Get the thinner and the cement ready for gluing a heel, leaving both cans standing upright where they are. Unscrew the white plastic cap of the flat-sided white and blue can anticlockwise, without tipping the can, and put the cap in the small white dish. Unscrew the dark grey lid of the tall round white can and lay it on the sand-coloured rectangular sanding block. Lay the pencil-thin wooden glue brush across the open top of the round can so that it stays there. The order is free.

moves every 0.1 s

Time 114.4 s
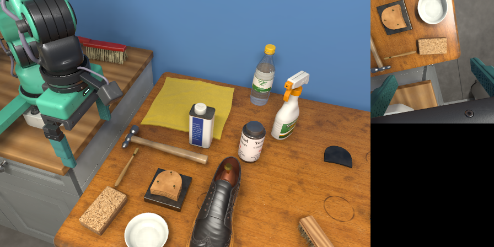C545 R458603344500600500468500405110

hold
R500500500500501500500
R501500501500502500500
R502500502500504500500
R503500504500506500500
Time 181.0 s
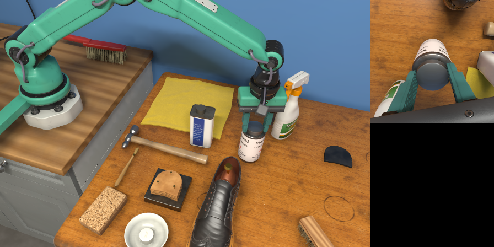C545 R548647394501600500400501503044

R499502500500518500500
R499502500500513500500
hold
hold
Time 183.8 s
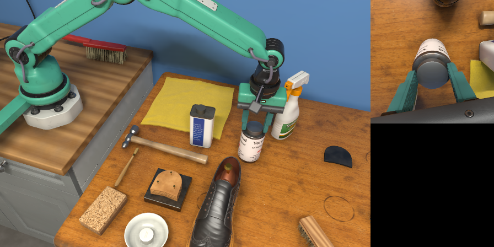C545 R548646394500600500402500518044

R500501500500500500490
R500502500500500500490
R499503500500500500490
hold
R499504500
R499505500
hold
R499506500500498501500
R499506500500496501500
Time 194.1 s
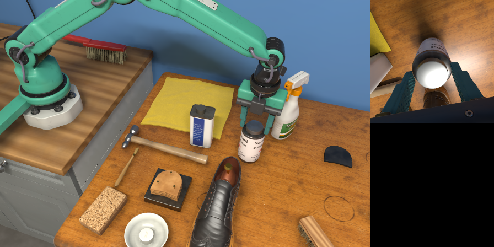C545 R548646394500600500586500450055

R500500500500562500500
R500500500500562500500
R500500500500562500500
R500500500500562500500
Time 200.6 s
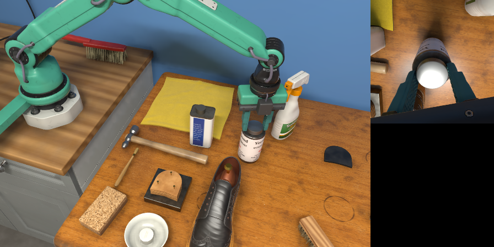C545 R548646394500600500600500505045

R500497500
R500497500
hold
hold
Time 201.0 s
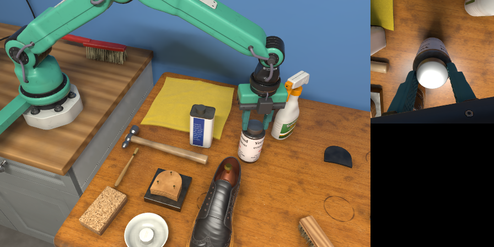C545 R548645394500600500600500505045

R500499500
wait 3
R500498500
R500496500
R500493499
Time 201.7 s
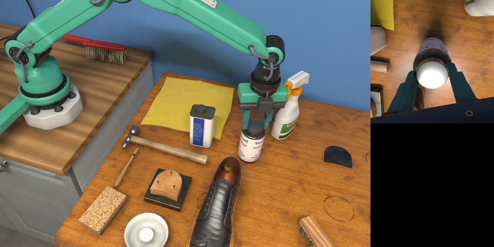C545 R548645394500600500600500505045

R500491499
R500488499
R500486500
R500483500
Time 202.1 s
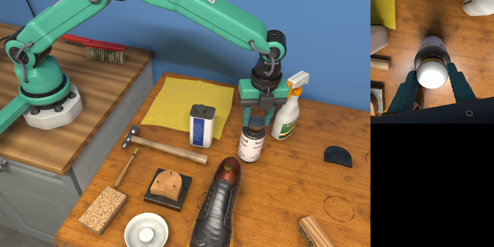C545 R548641394500600500600500505045

R500482500
R500484500
R500487501
R500492501
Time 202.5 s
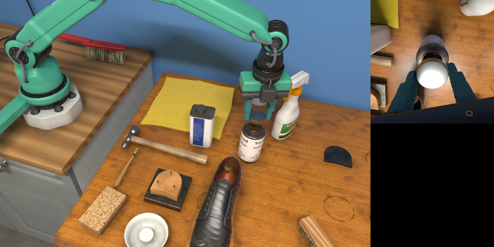C545 R548636394500600500600500505045

hold
R500498500
hold
hold
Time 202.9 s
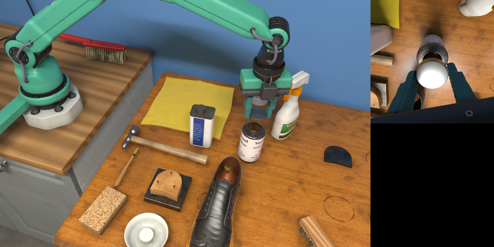C545 R548634394500600500600500505045

hold
R499500499
R496499498
R492497496
R487496494
R481496491
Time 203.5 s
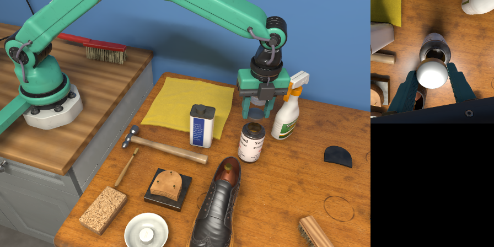C545 R546634393500600500600500505045

R476496488500501501500
R470496485500503501500
R465496483500504501500
R459497480500505500500
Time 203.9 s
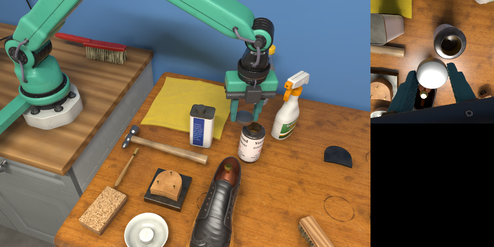C545 R537632388500600500600500502045

R453498478500506500500
R446500475500506500500
R441501474500506501500
R438502472500506501500
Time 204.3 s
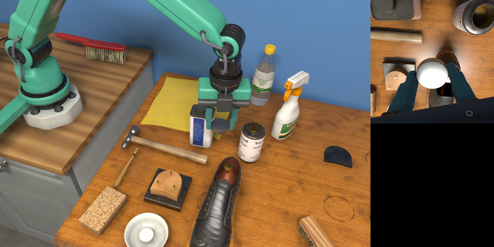C545 R520632380500600500600500496045

R438504472500507501500
R438506472500507500500
R438508472500507500500
R437510472500506500500
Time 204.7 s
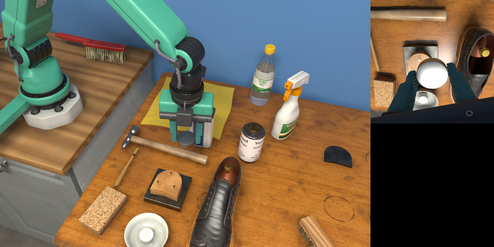C545 R499634371500600500599500488045

R437511472500506500500
R437514472500506501500
R438516472500506501500
R439519472500507500500
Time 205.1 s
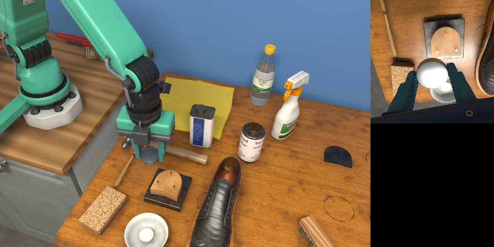C545 R479638361500600500598500481045

R442521474500507500500
R447524476500507500500
R453527478500506500500
R461531482500506500500
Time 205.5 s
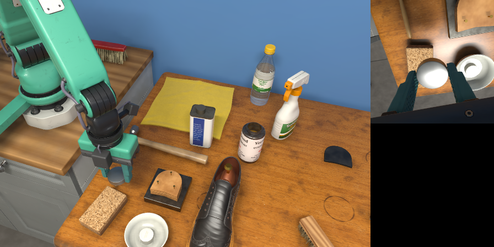C545 R462645354500600500597500474045

R469532486500505500500
R478532490500504500500
R485530493500503500500
R491526496
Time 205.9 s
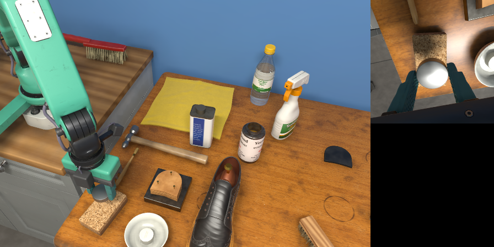C545 R452655349500600500595500469045

R495522498
R498516499
R499511499
R500506499
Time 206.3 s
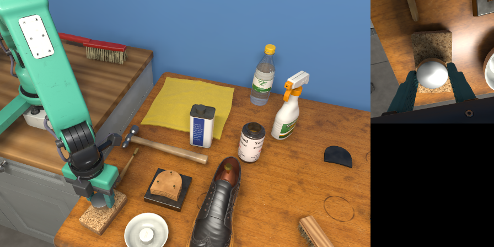C545 R451662348500600500595500468045

hold
hold
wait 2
R500502500
R500504500
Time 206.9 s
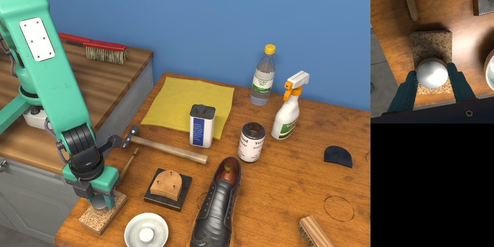C545 R451663348500600500595500468045

R500506500
R500506500
R500505500
R500505500
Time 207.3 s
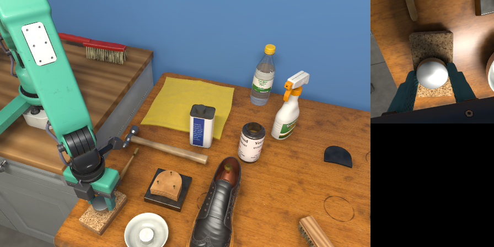C545 R451665348500600500595500468045

R499504501
R499504501
hold
R500503500
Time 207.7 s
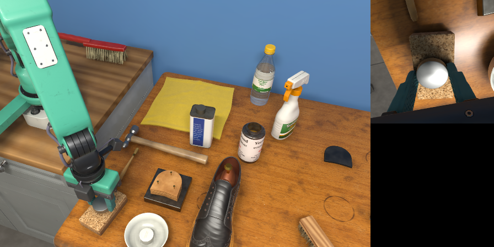C545 R450666348500600500595500468045

hold
R500503499
R500500500
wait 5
R500500500500500500514
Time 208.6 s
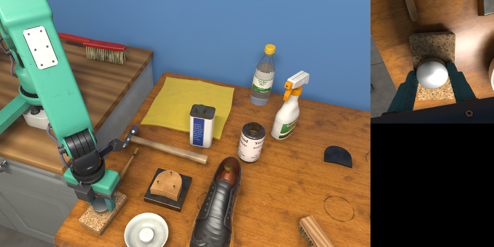C545 R450667348500600500595500468045

R500500499500500500512
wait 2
R500500500
hold
R500499500
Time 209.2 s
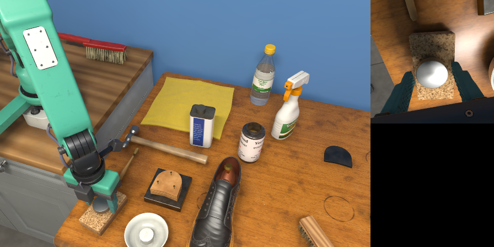C545 R450667348500600500595500468057

R500498500
R500497500
R500494500
R500490500
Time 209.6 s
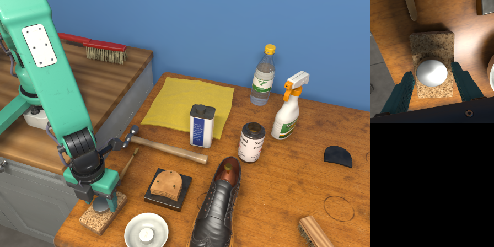C545 R450666348500600500595500468057

R500487500
R500485500
R500489500
hold
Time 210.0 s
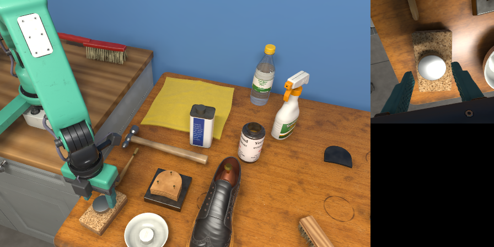C545 R450661348500600500595500468057

hold
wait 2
R501498501
R501496503
R503493508
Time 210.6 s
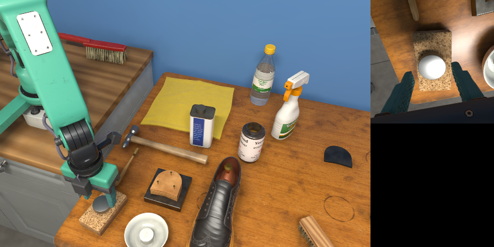C545 R451660348500600500595500468057

R504491513500500500495
R506490520
R507489525500500500489
R509491532
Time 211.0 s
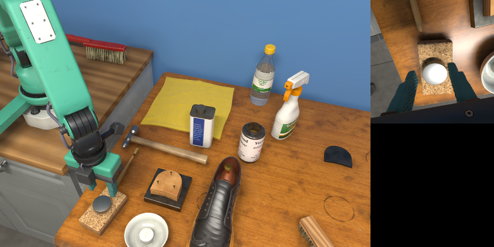C545 R452657354500600500595500468046

R510494536500500500495
R511498540
R511502541500500500495
R511506540
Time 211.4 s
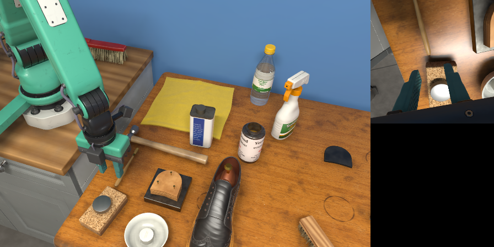C545 R456656366500600500595500468036

R510511539500500500495
R508516534
R506520528
R504522519
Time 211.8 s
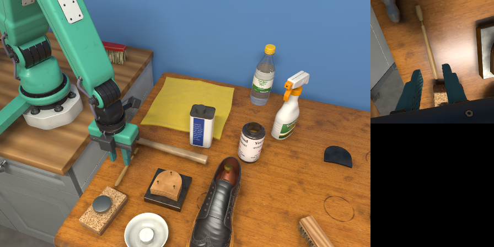C545 R459661378500600500595500468031

R503521512
R502516506
R501511503
R500506501
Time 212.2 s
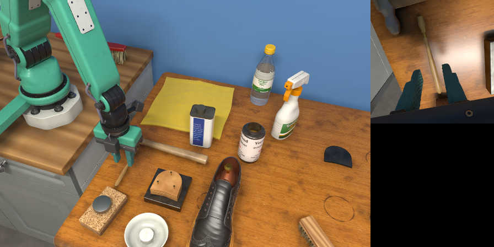C545 R459667381500600500595500468031

hold
hold
hold
R500501500500500500496
R500503499
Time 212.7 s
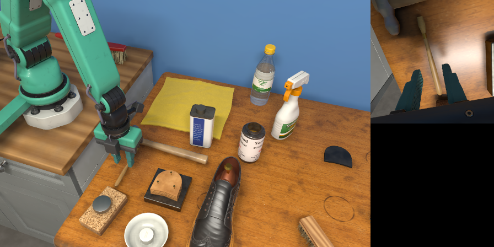C545 R459667381500600500595500468031

R500505499500500500492
R500506499
R501507499
R501507499
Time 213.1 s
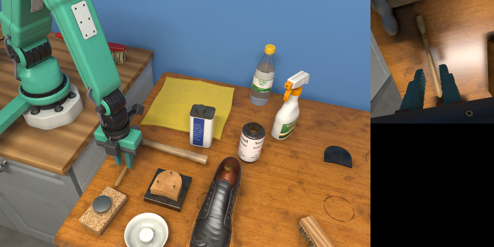C545 R459669381500600500595500468023

R500507500
R500507500
R500506500
R500506500
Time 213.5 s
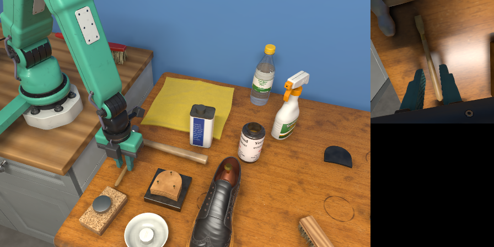C545 R460671381500600500595500468023

R500505500
R500504500
R500503500
R500503500
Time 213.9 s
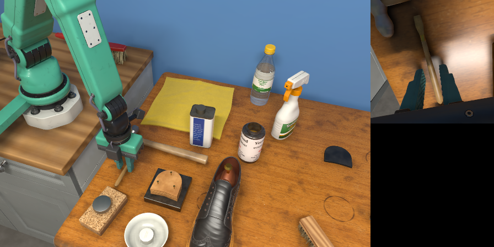C545 R459673381500600500595500468023

hold
hold
hold
R500501500500500500494
hold
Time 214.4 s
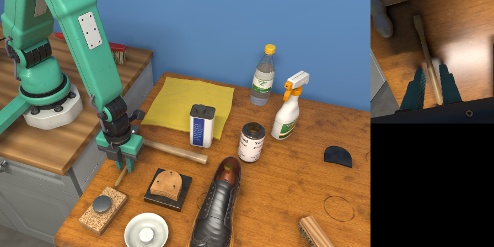C545 R459674381500600500595500468022

hold
R500500500500500500494
hold
R500500500500500500497
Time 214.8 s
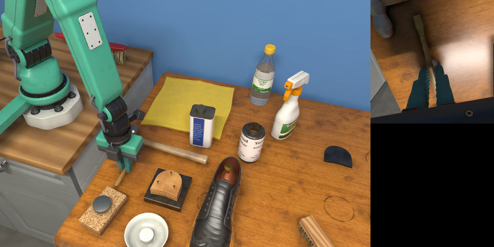C545 R460674381500600500595500468011

hold
R500500500500500500497
hold
R500500500500500500497
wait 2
R500498500
R500496500
R500493500
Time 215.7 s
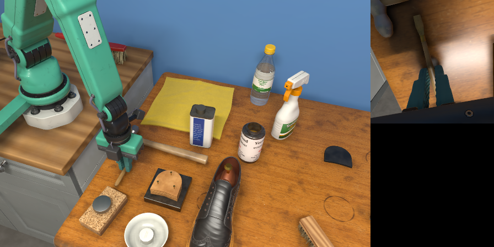C545 R459673381500600500595500468010

R500490500
R500485500
R501481500
R503476499
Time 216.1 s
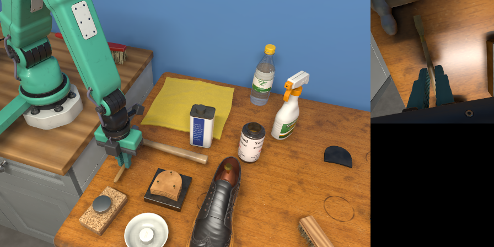C545 R460668381500600500595500468010

R505472499
R507467499
R510464500
R515461501
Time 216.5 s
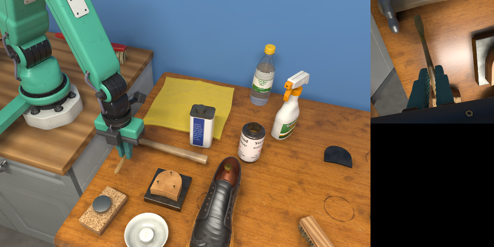C545 R462657381500600500595500468010

R520459501
R527457502
R534457503
R541460503
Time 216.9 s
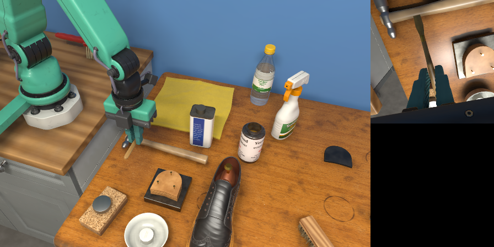C545 R471643381500600500595500468010

R546463504
R549467505
R552471506
R554476507
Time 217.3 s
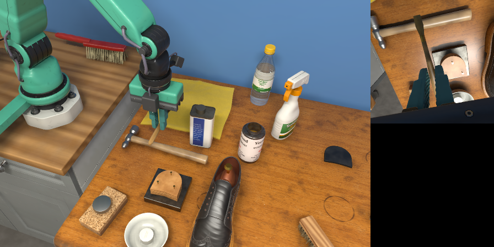C545 R488632383500600500595500468010

R556480507
R557484508
R558486508500500500500
R559490509
